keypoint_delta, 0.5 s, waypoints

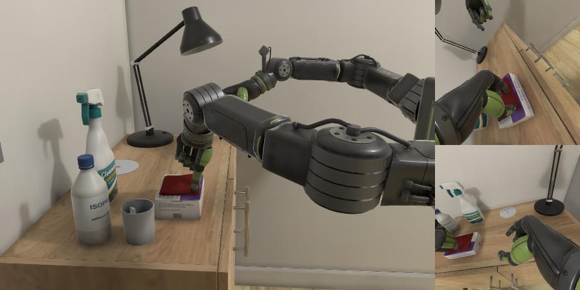R 23 251 1002, -30 67 -69, -91 2 41, 25, tips 15 19 124, 15 75 125, 7 43 74, -10 40 66, -22 40 59. L -51 333 750, -21 98 -1, 1 -1 -100, 17, tips 15 -24 125, 15 -69 125, 6 -43 74, -10 -40 66, -21 -39 60. Camera 405, 0 32 95, 100 0 0

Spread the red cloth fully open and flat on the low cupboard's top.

R500500500504500498496500502t500500500m500500500r500500500l500500500 L499505499500500496500500505t500500500i500500500m500500500r500500499l500500500
